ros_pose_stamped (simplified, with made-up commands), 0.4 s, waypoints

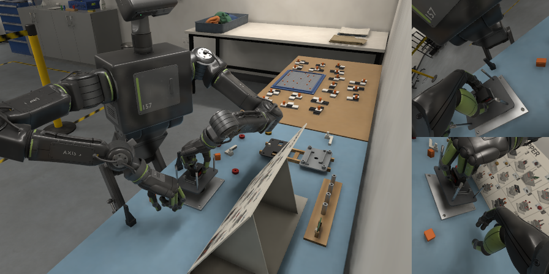R 359 -144 56, 0 0 -100, 50 87 0, 30, tips 15 24 124, 24 69 125, 6 69 125, -10 40 67, -21 39 60. L 290 16 80, 0 1 -100, 91 40 1, 28, tips 15 -24 124, 22 -67 126, 6 -67 125, -11 -43 56, -22 -42 50. Base. Camera 978 -449 673, -70 51 -50, 60 80 -2
right_pose: {position: {x: 0.3591, y: -0.1435, z: 0.0555}, orientation: {x: 0.257, y: 0.966, z: -0.001, w: 0.000}}
right_gripper: {position: 0.0300}
right_thumb: {thumb_x: 0.0150, thumb_y: 0.0241, thumb_z: 0.1240}
right_index: {index_x: 0.0236, index_y: 0.0690, index_z: 0.1252}
right_middle: {middle_x: 0.0059, middle_y: 0.0691, middle_z: 0.1249}
right_ring: {ring_x: -0.0098, ring_y: 0.0400, ring_z: 0.0666}
right_little: {little_x: -0.0214, little_y: 0.0391, little_z: 0.0601}
left_pose: {position: {x: 0.2900, y: 0.0156, z: 0.0799}, orientation: {x: -0.546, y: -0.838, z: -0.005, w: 0.001}}
left_gripper: {position: 0.0281}
left_thumb: {thumb_x: 0.0148, thumb_y: -0.0241, thumb_z: 0.1245}
left_index: {index_x: 0.0216, index_y: -0.0674, index_z: 0.1256}
left_middle: {middle_x: 0.0057, middle_y: -0.0671, middle_z: 0.1249}
left_ring: {ring_x: -0.0105, ring_y: -0.0429, ring_z: 0.0562}
left_little: {little_x: -0.0222, little_y: -0.0418, little_z: 0.0504}
base: {forward: 0.0000, left: 0.0000, turn_left: 0.000}

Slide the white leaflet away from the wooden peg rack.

right_pose: {position: {x: 0.3592, y: -0.1437, z: 0.0575}, orientation: {x: 0.257, y: 0.966, z: -0.001, w: 0.000}}
right_gripper: {position: 0.0304}
right_thumb: {thumb_x: 0.0151, thumb_y: 0.0239, thumb_z: 0.1240}
right_index: {index_x: 0.0236, index_y: 0.0697, index_z: 0.1249}
right_middle: {middle_x: 0.0059, middle_y: 0.0684, middle_z: 0.1249}
right_ring: {ring_x: -0.0097, ring_y: 0.0404, ring_z: 0.0664}
right_little: {little_x: -0.0213, little_y: 0.0391, little_z: 0.0602}
left_pose: {position: {x: 0.2903, y: 0.0158, z: 0.0817}, orientation: {x: -0.545, y: -0.838, z: -0.005, w: 0.001}}
left_gripper: {position: 0.0372}
left_thumb: {thumb_x: 0.0147, thumb_y: -0.0202, thumb_z: 0.1244}
left_index: {index_x: 0.0232, index_y: -0.0727, index_z: 0.1256}
left_middle: {middle_x: 0.0065, middle_y: -0.0725, middle_z: 0.1249}
left_ring: {ring_x: -0.0094, ring_y: -0.0398, ring_z: 0.0627}
left_little: {little_x: -0.0214, little_y: -0.0389, little_z: 0.0569}
